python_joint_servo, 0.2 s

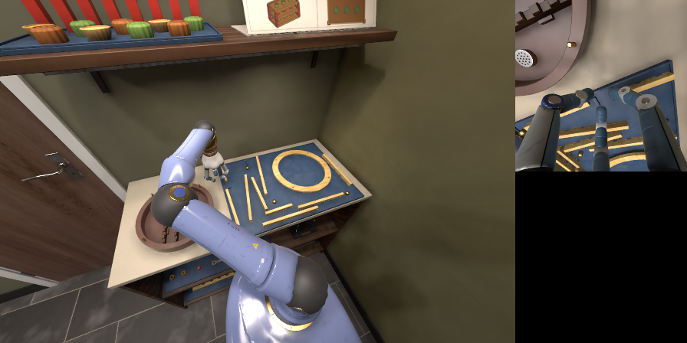R joints -53 65 -78 81 63 83 31, 581 125 929, 0 -1 -100, 58 -81 0, 26, tips 0 -21 146, 18 10 147, -18 11 146. Torso joints 507. Base. Camera 16 125 1531, 65 -23 -73, -33 -94 0
arm.servo_j([-0.930, 1.135, -1.366, 1.414, 1.099, 1.456, 0.538])
arm.gripper.move(0.026)
arm.move_thumb(0.000, -0.021, 0.146)
arm.move_index(0.018, 0.010, 0.147)
arm.move_middle(-0.018, 0.011, 0.146)
torso.move(0.507)
base.move(0.000, 0.000, 0.000)

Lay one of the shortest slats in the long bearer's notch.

arm.servo_j([-0.859, 1.159, -1.359, 1.336, 1.122, 1.477, 0.701])
arm.move_middle(-0.017, 0.010, 0.146)
